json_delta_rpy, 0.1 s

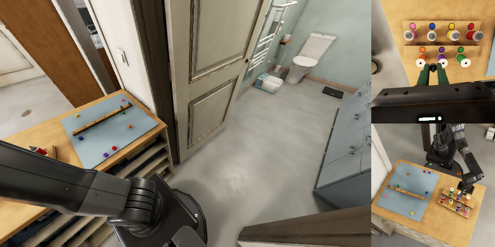R 527 360 167, 0 -1 -100, -5 -100 1, 17. Base. Head -45 48. Camera -113 -54 576, 47 -47 -74, -71 -71 0

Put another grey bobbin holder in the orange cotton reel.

{"arm": {"position": {"x": -1.7, "y": 10.8, "z": -2.2}, "grip": 0.00}}
